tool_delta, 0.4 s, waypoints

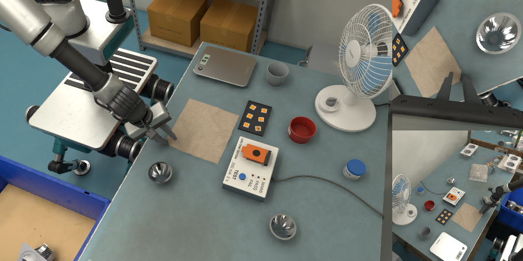R -98 869 553, 35 92 16, -85 38 -37, 28. Camera 890, -1 83 56, 100 1 0

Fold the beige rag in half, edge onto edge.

R499516482499500499508
